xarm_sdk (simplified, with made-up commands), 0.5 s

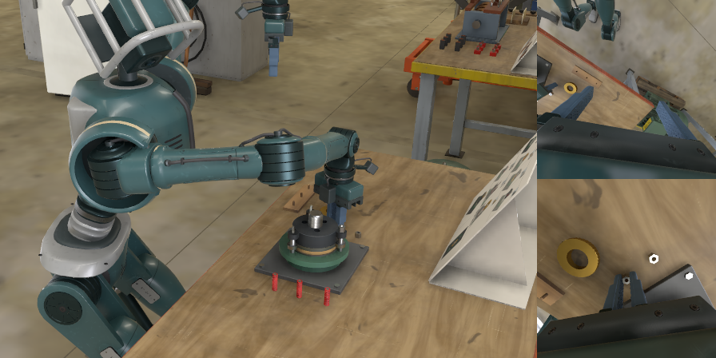R 484 2 16, 0 0 -100, 68 -74 0, 13. L 325 328 295, 0 0 -100, 0 100 0, 110. Base. Camera 371 -1418 822, -3 90 -44, 100 4 2
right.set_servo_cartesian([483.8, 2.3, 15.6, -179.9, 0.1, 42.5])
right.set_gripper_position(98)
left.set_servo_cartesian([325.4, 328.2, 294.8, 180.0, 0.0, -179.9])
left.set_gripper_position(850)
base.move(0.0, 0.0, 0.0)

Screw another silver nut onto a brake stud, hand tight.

right.set_servo_cartesian([483.8, 2.3, 25.6, -179.9, 0.1, 42.6])
right.set_gripper_position(0)
left.set_servo_cartesian([325.5, 328.1, 294.5, 180.0, 0.0, -179.9])
